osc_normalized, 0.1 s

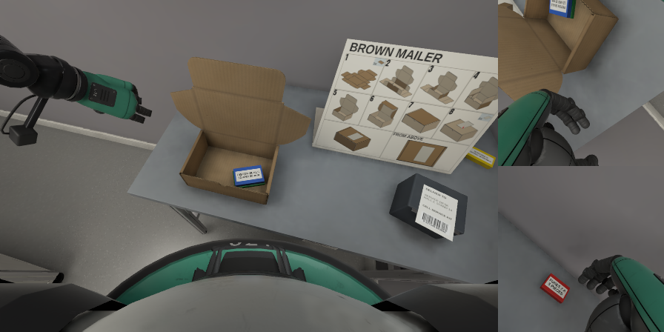R 191 -600 183, 1 0 -100, -13 -99 0, 75, tips 15 1 124, 21 92 125, 4 92 125, -13 92 122, -27 90 109. L 444 308 174, 60 33 -73, 1 91 42, 34, tips 15 -22 124, 24 -71 125, 6 -72 125, -10 -40 66, -22 -40 59. Base. Head 0 57. Camera 90 1 514, 50 0 -87, 0 -100 0

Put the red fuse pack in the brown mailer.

[-0.003, -0.009, -0.011, 0.000, 0.000, 0.000, -0.56, 0.000, 0.000, 0.000, 0.000, -0.007, 0.000, 0.000, -0.009, 0.000, 0.000, 0.000, 0.000, -0.001, -0.021, 0.003, 0.000, 0.000, 0.000, 0.000, 0.000, 0.000, 0.28, 0.000, 0.000, 0.000, 0.000, 0.000, 0.000, 0.000, 0.000, 0.000, 0.000, 0.000, 0.000, 0.000, 0.000, 0.000, 0.000, 0.000, 0.000, 0.000, 0.000]
